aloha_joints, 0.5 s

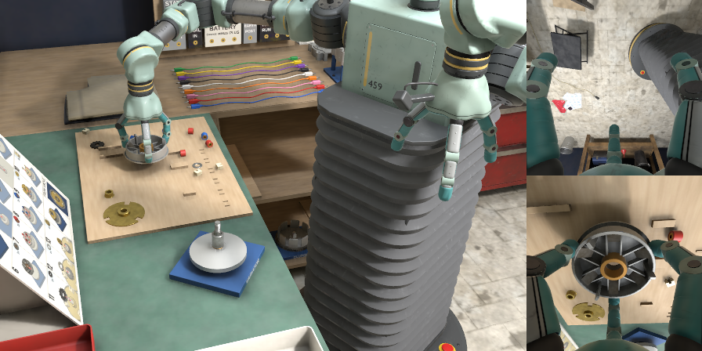R joints 73 80 -83 101 -124 97 54, 404 -500 846, 1 0 -100, -46 89 0, 95, tips 0 -56 147, 47 27 147, -48 27 147. L joints 128 53 -99 111 -107 128 -76, 401 271 1133, 0 0 -100, 0 -100 0, 142, tips 0 82 147, 71 -41 147, -71 -41 147. Torso joints 328. Base. Camera 1159 589 1601, -62 -57 -54, -68 73 2
[2.227, 0.921, -1.719, 1.929, -1.863, 2.231, -1.333, 1.00, 0.000, 0.082, 0.147, 0.071, -0.041, 0.147, -0.071, -0.041, 0.147, 1.278, 1.391, -1.445, 1.755, -2.167, 1.693, 0.941, 0.67, 0.000, -0.056, 0.147, 0.047, 0.027, 0.147, -0.048, 0.027, 0.147, 0.328, 0.000, 0.000, 0.000]

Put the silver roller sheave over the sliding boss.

[2.227, 0.921, -1.719, 1.929, -1.863, 2.231, -1.333, 1.00, 0.000, 0.082, 0.147, 0.071, -0.041, 0.147, -0.071, -0.041, 0.147, 1.451, 1.193, -1.371, 1.891, -2.271, 2.039, 1.255, 0.56, 0.000, -0.031, 0.144, 0.013, 0.008, 0.138, -0.014, 0.008, 0.139, 0.328, 0.000, 0.000, 0.000]
